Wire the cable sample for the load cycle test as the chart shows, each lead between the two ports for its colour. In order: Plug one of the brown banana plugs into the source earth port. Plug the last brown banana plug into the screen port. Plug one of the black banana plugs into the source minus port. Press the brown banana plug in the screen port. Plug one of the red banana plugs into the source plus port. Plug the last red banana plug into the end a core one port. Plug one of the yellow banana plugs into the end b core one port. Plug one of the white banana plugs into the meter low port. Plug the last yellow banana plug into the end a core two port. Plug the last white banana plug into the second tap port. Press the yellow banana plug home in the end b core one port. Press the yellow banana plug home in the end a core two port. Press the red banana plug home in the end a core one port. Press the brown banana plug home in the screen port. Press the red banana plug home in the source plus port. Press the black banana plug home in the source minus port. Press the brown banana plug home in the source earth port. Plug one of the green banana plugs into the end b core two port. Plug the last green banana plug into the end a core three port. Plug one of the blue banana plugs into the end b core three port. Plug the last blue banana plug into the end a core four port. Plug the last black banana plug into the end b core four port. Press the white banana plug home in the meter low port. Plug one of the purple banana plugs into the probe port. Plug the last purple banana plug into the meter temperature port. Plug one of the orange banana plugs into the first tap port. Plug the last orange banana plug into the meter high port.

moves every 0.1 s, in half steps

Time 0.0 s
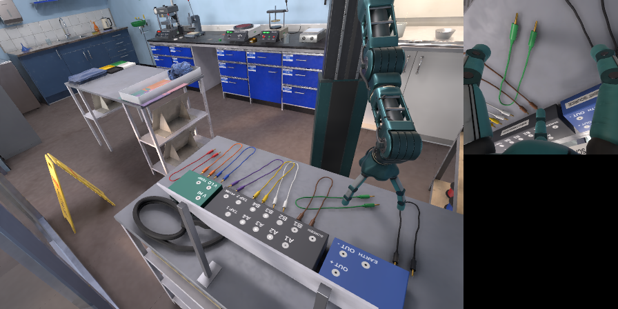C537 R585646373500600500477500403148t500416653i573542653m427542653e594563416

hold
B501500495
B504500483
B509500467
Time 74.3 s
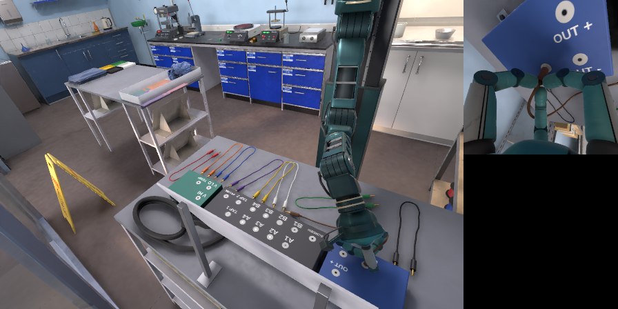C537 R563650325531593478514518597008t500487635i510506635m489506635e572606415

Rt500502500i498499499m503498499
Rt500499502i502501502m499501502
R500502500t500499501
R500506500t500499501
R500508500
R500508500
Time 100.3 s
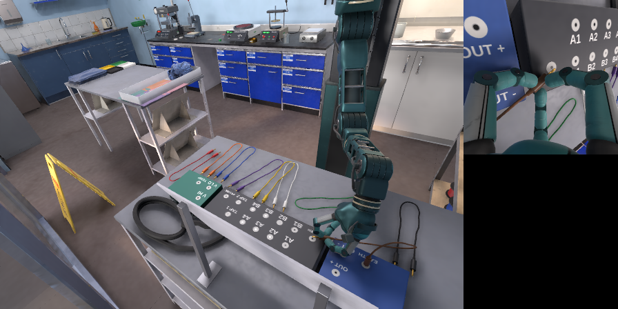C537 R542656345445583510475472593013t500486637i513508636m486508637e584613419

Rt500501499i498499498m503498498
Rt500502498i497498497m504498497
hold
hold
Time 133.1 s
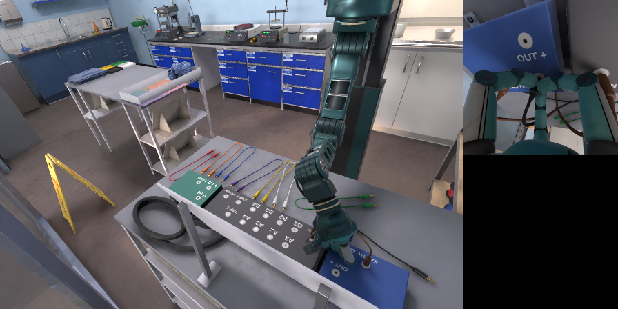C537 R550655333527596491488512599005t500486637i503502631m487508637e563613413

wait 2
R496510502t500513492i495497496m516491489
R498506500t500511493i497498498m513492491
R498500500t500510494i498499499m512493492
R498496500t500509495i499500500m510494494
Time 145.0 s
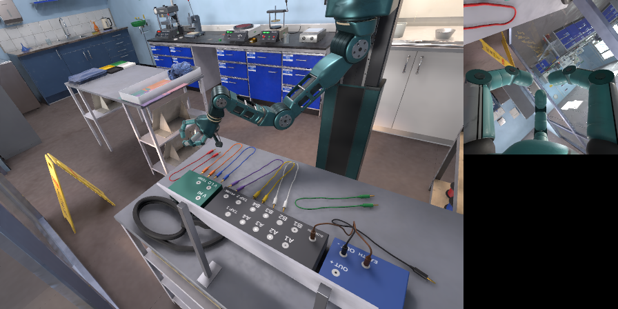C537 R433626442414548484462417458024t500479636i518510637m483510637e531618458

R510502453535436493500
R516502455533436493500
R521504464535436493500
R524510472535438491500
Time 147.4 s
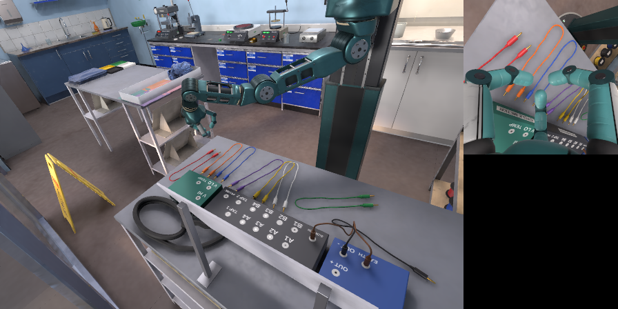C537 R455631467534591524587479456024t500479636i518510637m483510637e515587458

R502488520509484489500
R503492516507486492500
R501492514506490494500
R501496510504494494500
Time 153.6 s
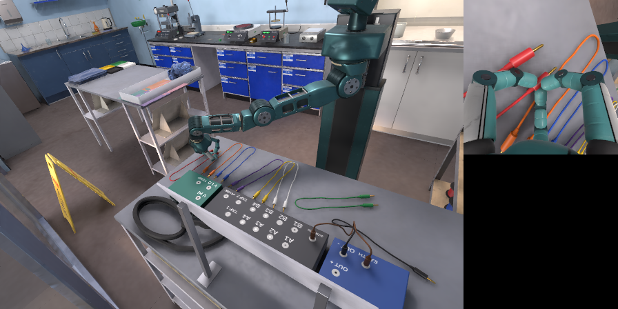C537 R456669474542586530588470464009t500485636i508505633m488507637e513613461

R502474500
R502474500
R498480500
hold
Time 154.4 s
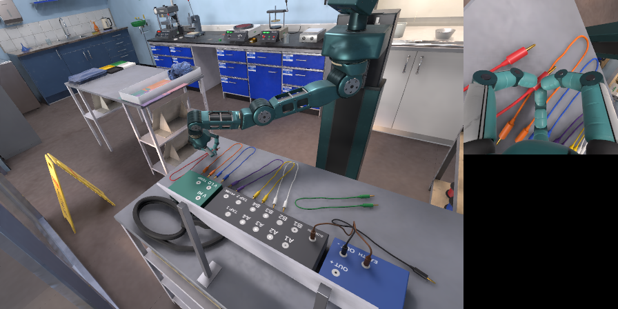C537 R456663474542586530588470464009t500485637i508505634m488507637e513612461

R500486500e500486500
R500478500e500476500
R500472500e500472500
R500464500e500466500
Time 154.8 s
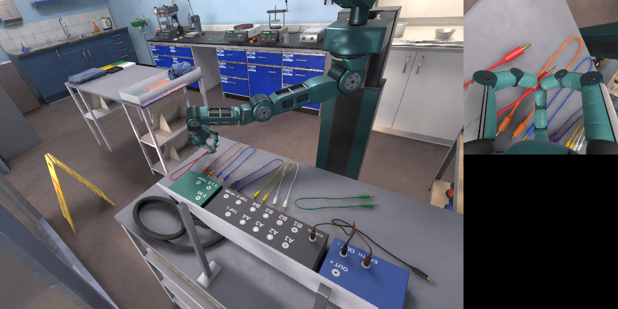C537 R456658474542586530588470464009t500485637i508505634m488507637e513608461

R500458500e500462500
R500452498e500460500
R502458500e500462500
R500458500e500460500
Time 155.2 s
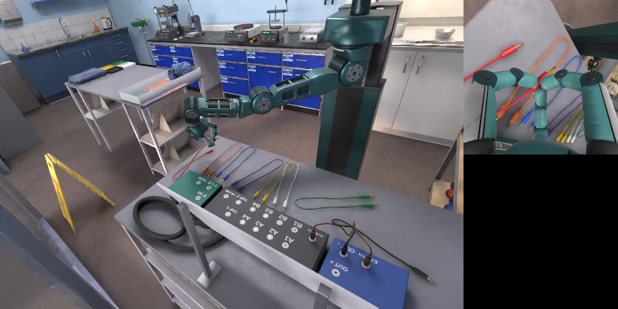C537 R456648474542586530588470464009t500485637i508505634m488507637e512599461

R500464500e500464500
R500468500e500468500
R502468500e500468500
R500464500e500462500
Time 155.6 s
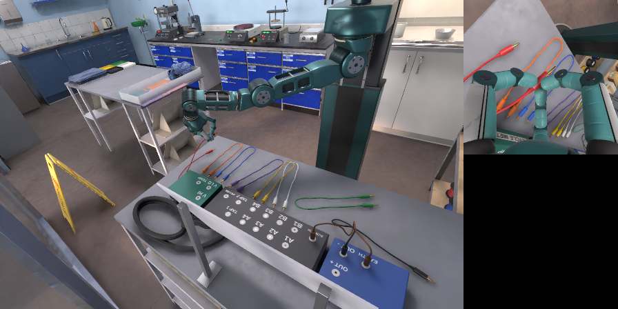C537 R456641474542586530588470464009t500485637i508505634m488507637e512592461

R500462500e500464500
R500466500e500468500
R500470500e500470500
R500470500e500470500
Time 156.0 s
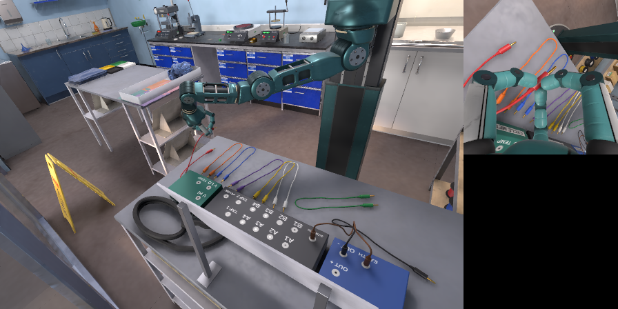C537 R456634474542586530588470464009t500485637i508505634m488507637e512585461

R500470500e500470500
R502472500e500470500
R502466500e502464500
R500458500e500456500
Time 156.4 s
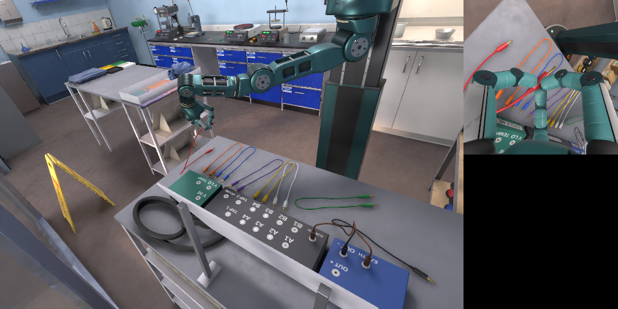C537 R456626474542586530588470464009t500485637i508505634m488507637e513578461

R500456500e500456500
R500456500e500458500
R500458498e500460500
R500462498e500462500
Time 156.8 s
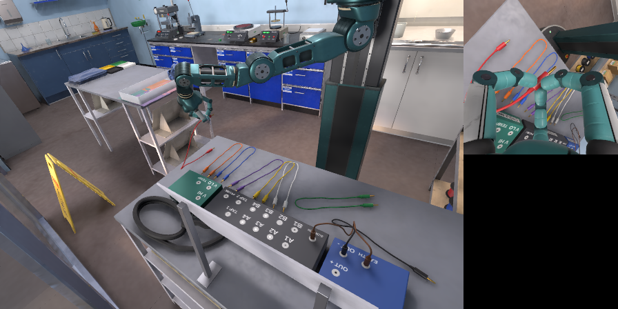C537 R456617474542586530588470464009t500485637i508505634m488507637e512568461

R500464500e500464500
R500466500e500466502
R500468500e502466502
R500464500e500464500
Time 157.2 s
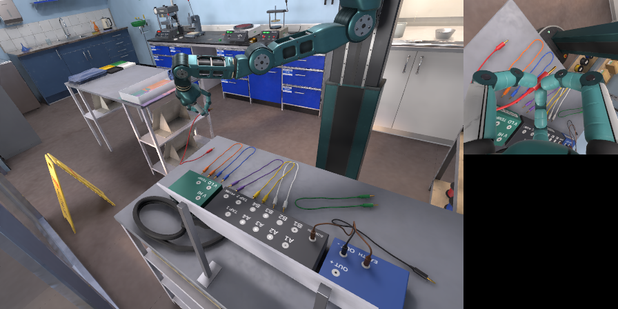C537 R456610474542586530588470464009t500485637i508505634m488507637e512561461

R502466500e500468500
R502462500e500464500
R500458500e500458500
R500460500e500460500
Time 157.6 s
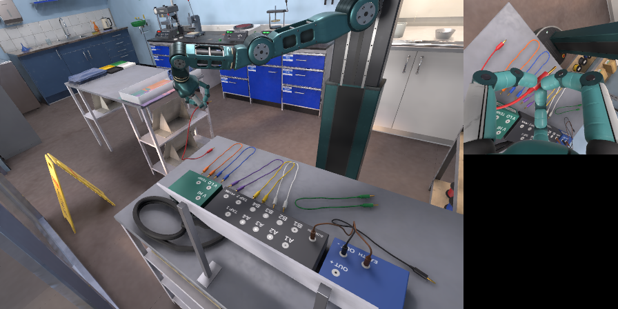C537 R456601474542586530588470464009t500485637i508505634m488507637e512552461

R500460500e500460500
R500462500e500462500
R500462500e500464500
R500464500e500464500
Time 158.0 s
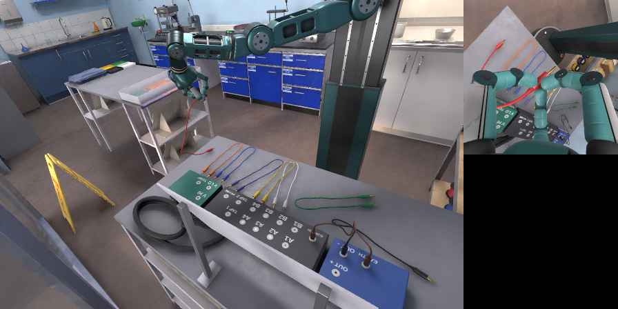C537 R456593474542586530588470464009t500485637i508505634m488507637e512544461

R500466500e500466500
R500468500e500468500
R502468500e500470500
R500462500e502462502
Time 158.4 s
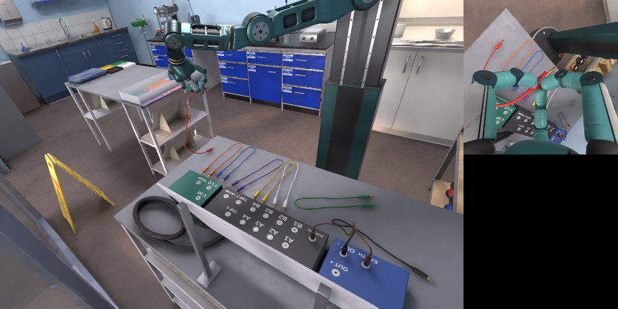C537 R456587474542586530588470464009t500485637i508505634m488507637e512537461

R500462500e500460500
R500464500e500464500
R502468500e500468500
R500470500e502464500
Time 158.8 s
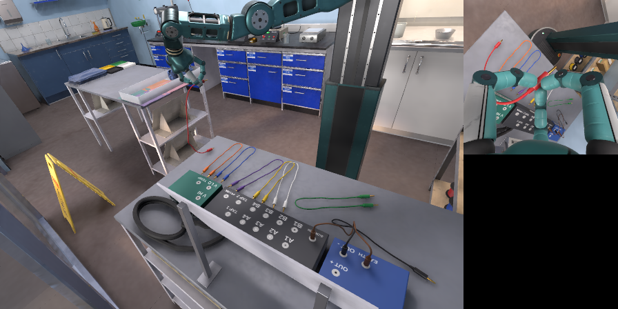C537 R456578474542586530588470464009t500485637i508505634m488507637e512529461

R500476498e500468500
R500484498e500480500
R500492500e500492500
Re500498502
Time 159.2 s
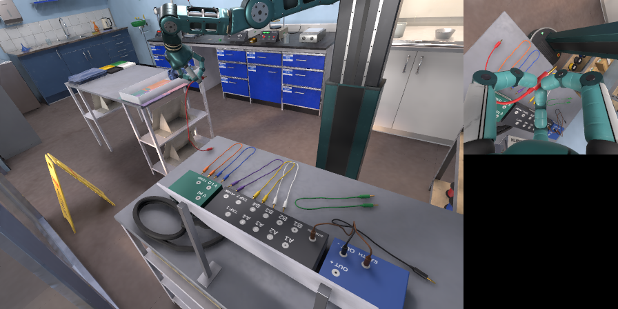C537 R456576474542586530588470464009t500485637i508505634m488507637e513525461

hold
hold
hold
hold
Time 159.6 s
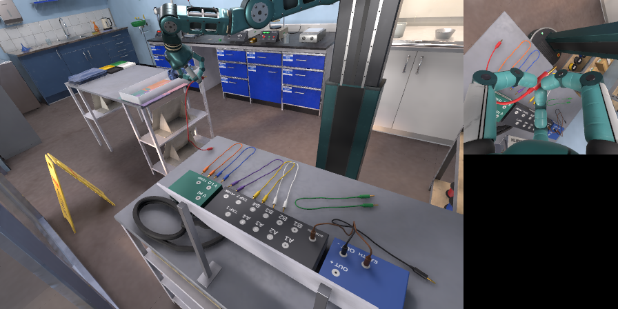C537 R456576474542586530588470464009t500485637i508505634m488507637e513525461

hold
hold
R498492498496506504500
R494482496491514507500
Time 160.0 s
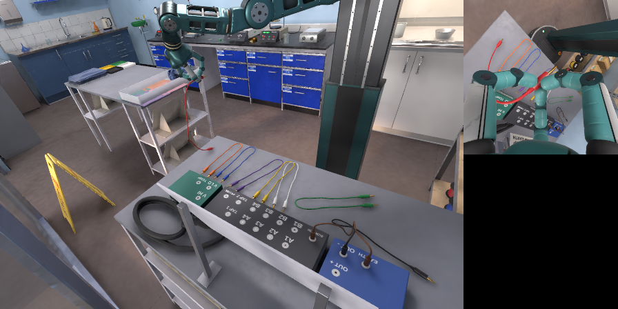C537 R456575473541587527588470462009t500485637i508505634m488507637e513525461

R488474495489522511500
R485466491487530515500
R485460489485532515500
R485460489483530515500
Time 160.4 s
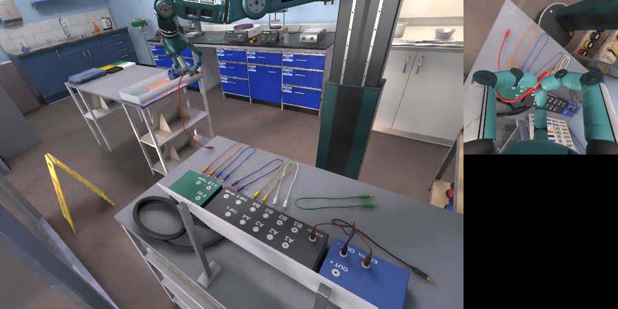C537 R452567471536593509581474447009t500485637i508505634m488507637e511518464

R485462491485528513500t500502499m504498497
R485464491487528513500
R485464489487528513500
R485464489485530513500
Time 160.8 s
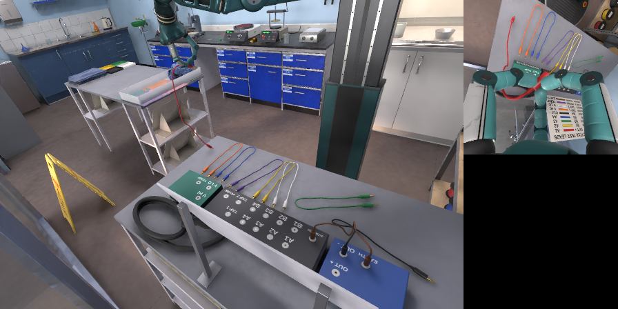C537 R449560468526596493570476433009t500485637i508505634m488507637e510513466

R485462489485532511500
R485462489485532511500
R487464489485530511500
R485466487483530509500
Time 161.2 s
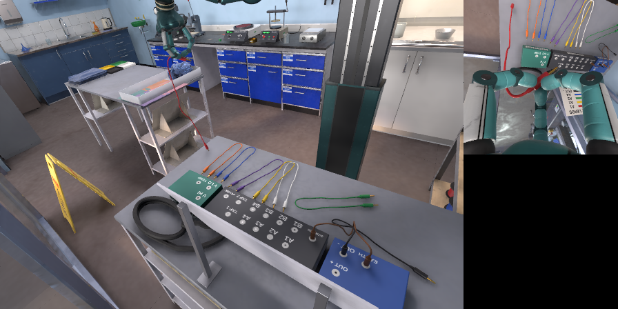C537 R445552465514596477555473421009t500485637i508505634m488507637e510508469

R485466487483532509500
R483464485483534509500
R485468485485532507500
R485468485485530507500
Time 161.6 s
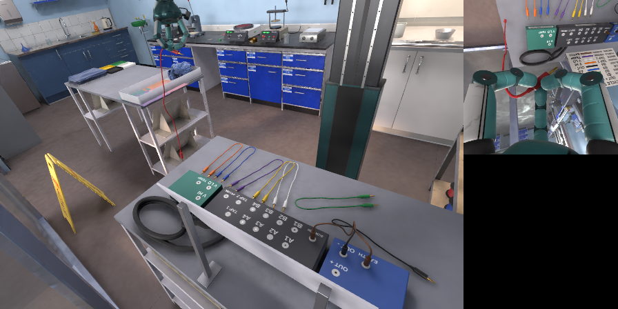C537 R441545462502593464537466414009t500485637i508505634m488507637e510502470

R485470485485530507500
R483468485485532507500
R483470483486534505500
R483470481486534505500
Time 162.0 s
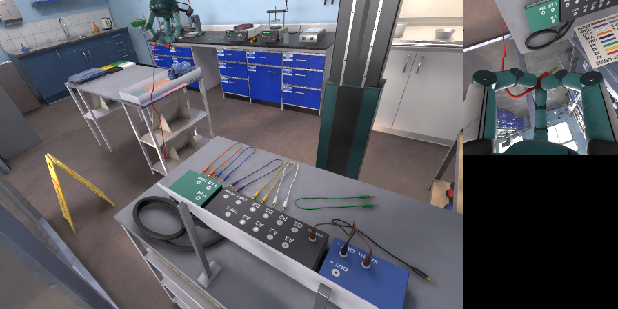C537 R437538458487588455517457411009t500485637i508505634m488507637e511497471

R486470479486532505500
R486472479486532505500
R486474479486532505500
R486478479486530503500
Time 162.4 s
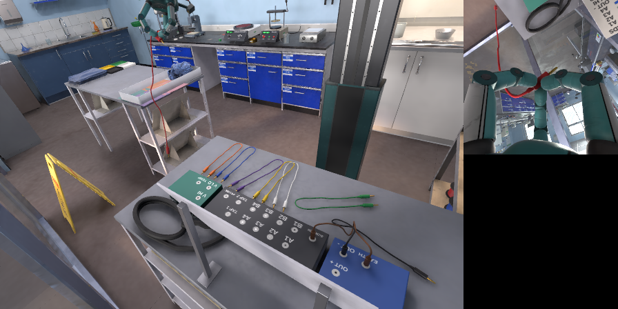C537 R433533454474583451499449414009t500485637i508505634m488507637e511495470

R486480477488530503500
R486480475488532501500
R486484473488532501500e505484488
R488482471486532501500e501494486
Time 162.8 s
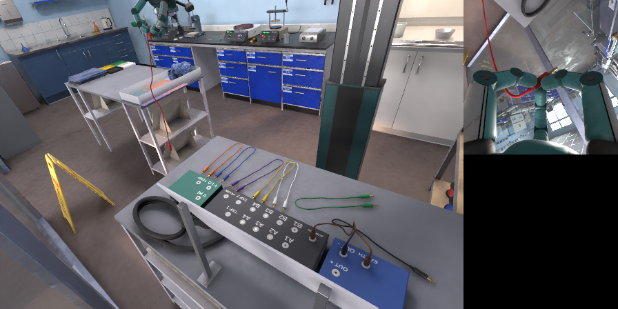C537 R429528448460578451478440423009t500485637i508505634m488507637e512491468

R488486469486534501500e501498484
R488490469488532501500e505492482
R490492473492526501500
R493494481494518502500
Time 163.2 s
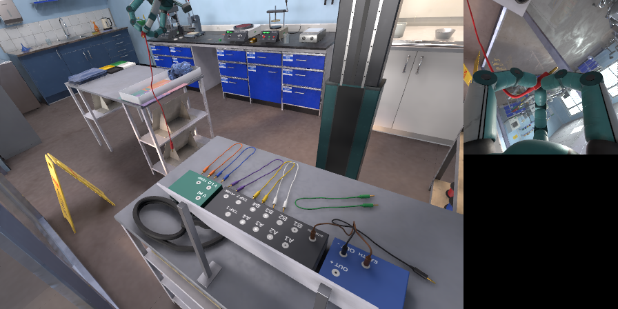C537 R426526442449573455463434434009t500485637i508505634m488507637e513490464

R499496492496510500500
hold
R500498500
hold
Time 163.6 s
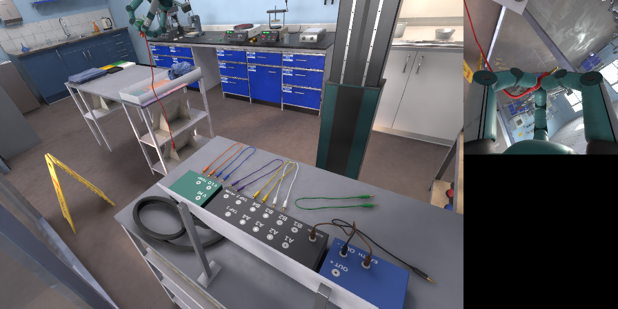C537 R426526441448573456461434436009t500485637i508505634m488507637e513489464

hold
hold
hold
hold
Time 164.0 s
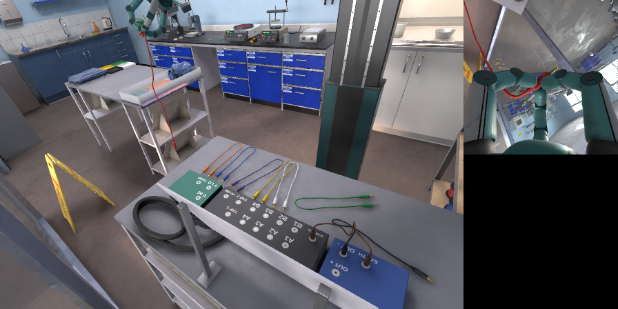C537 R426526441448573456461434436009t500485637i508505634m488507637e513489464

hold
hold
hold
hold
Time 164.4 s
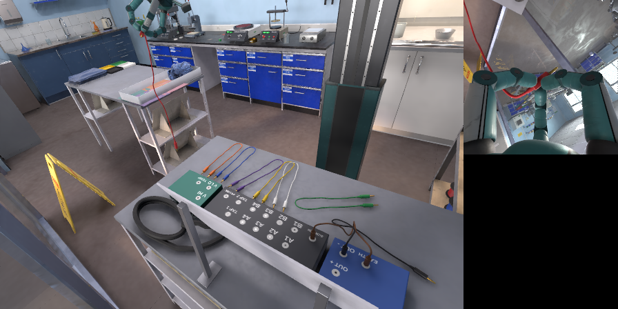C537 R426526441448573456461434436009t500485637i508505634m488507637e513489464

hold
hold
hold
hold
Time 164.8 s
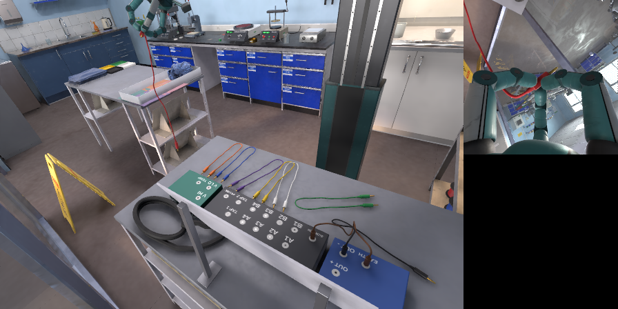C537 R426526441448573456461434436009t500485637i508505634m488507637e513489464

hold
hold
hold
hold
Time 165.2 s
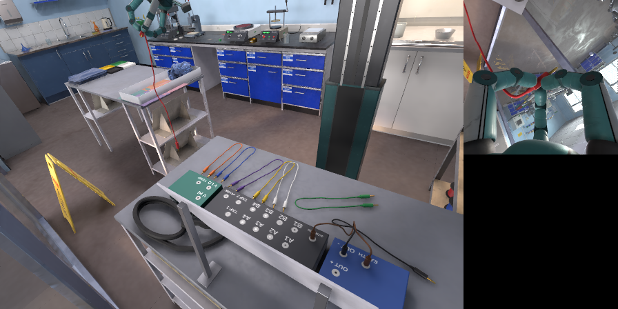C537 R426526441448573456461434436009t500485637i508505634m488507637e513489464

Rt500503498m503498498
hold
hold
hold
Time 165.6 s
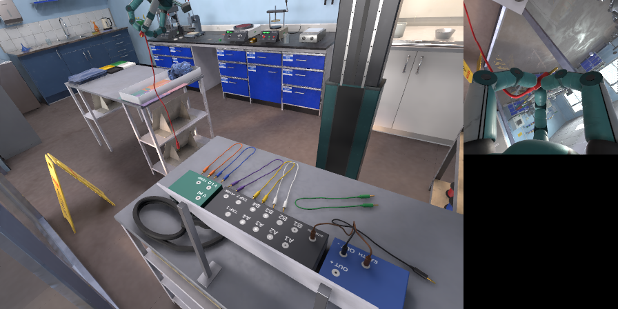C537 R426526441448573456461434436009t500485637i508505634m488507637e513489464

hold
hold
hold
hold
